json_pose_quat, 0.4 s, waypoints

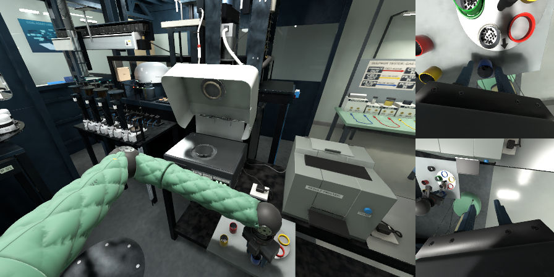R 462 -515 1174, 0 1 -100, -8 -100 -1, 41. L 464 -159 777, 0 0 -100, -75 -66 0, 48. Base. Head 2 28. Camera 146 0 1419, 88 4 -47, 4 -100 0
{"right": {"position": [0.462, -0.515, 1.174], "rotation": [0.004, -0.999, 0.042, 0.001], "gripper": 0.041}, "left": {"position": [0.464, -0.159, 0.777], "rotation": [0.000, -0.912, 0.410, -0.001], "gripper": 0.048}, "base": [0.000, 0.000, 0.000], "head": [0.039, 0.485]}

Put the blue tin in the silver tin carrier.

{"left": {"rotation": [0.000, -0.912, 0.410, 0.000], "gripper": 0.022}, "head": [0.039, 0.488]}
